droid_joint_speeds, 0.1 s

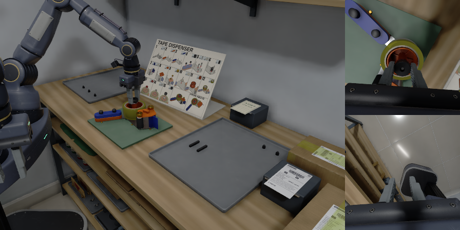R joints -67 17 -104 103 0 69 34, 336 -400 230, 0 0 -100, -94 -34 0, 30. L joints 0 34 -2 93 -23 55 158, 501 245 95, 0 0 -100, 56 83 0, 33. Torso joints 480. Base. Camera 664 -846 607, 0 88 -47, 100 0 0

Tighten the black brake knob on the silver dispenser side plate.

[0.00, 0.00, 0.00, 0.00, 0.00, 0.00, 0.00, 0.73, 0.19, 0.01, 0.23, 0.01, -0.16, 0.01, -1.11, 0.76, 0.000, 0.000, 0.000, 0.00]
